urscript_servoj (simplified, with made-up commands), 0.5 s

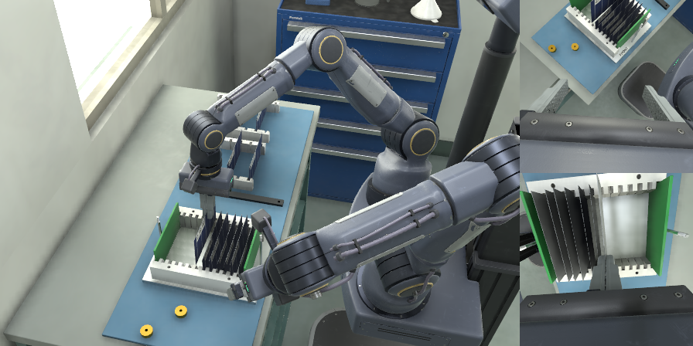R joints -30 53 12 69 -23 70 -42, 493 100 141, 0 8 -100, 100 -1 0, 0. L joints 24 -15 -11 107 13 76 -93, 310 352 272, 33 -42 -85, -79 -61 0, 110. Torso joints 532. Base. Camera 197 908 1058, 16 -72 -68, -98 -22 0
right: servoj([-0.5228, 0.9235, 0.2039, 1.1973, -0.3977, 1.2277, -0.7310])
right: rq_move(255)
left: servoj([0.4218, -0.2621, -0.1979, 1.8589, 0.2343, 1.3326, -1.6193])
left: rq_move(0)
set_torso([0.532])
set_base([0.000, 0.000, 0.0000])

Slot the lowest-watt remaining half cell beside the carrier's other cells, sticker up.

right: servoj([-0.5228, 0.9499, 0.1893, 1.2239, -0.4151, 1.1856, -0.7190])
set_base([0.000, 0.000, 0.0003])
